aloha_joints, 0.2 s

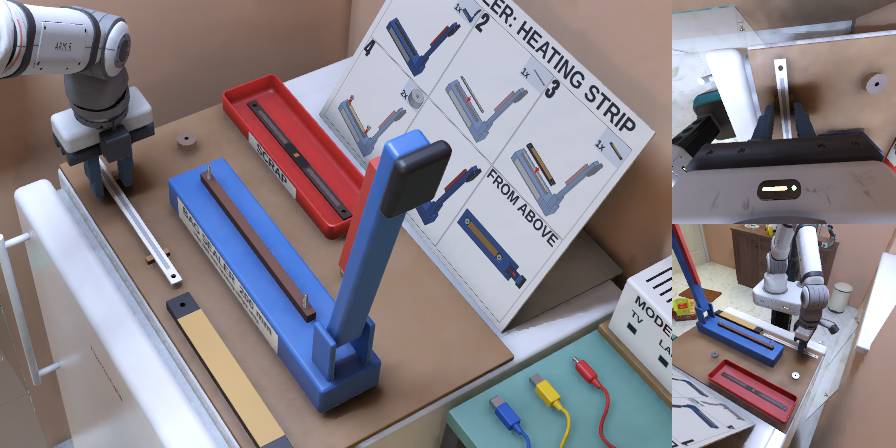R joints -32 34 96 0 51 131, 539 298 32, 0 0 -100, 99 -15 0, 28. Torso joints 430. Base. Camera 73 -575 1077, 46 46 -76, 75 -66 6
[-0.557, 0.589, 1.669, 0.000, 0.884, 2.282, 0.25, 0.430, 0.000, 0.000, 0.000]

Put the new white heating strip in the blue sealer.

[-0.557, 0.594, 1.675, 0.000, 0.873, 2.282, 0.25, 0.430, 0.000, 0.000, 0.000]
